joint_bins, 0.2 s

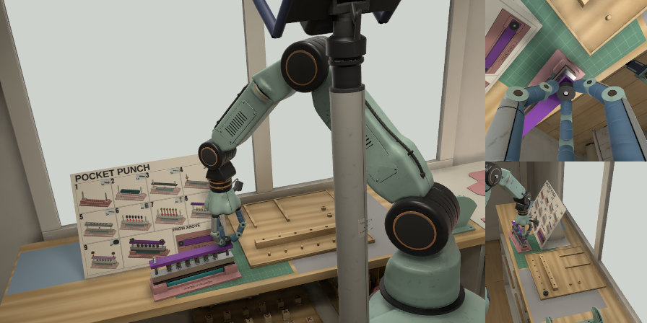R joints -30 30 104 -3 42 -153, 431 249 110, 1 0 -100, -100 -10 -1, 24, tips 0 -20 147, 18 9 147, -17 10 147. Torso joints 322. Base. Camera -601 646 787, 84 -38 -38, -44 -90 -7

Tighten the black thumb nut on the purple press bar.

128 128 128 127 128 211 13 128 131 127 124 126 126 132 126 126 128 128 128 128
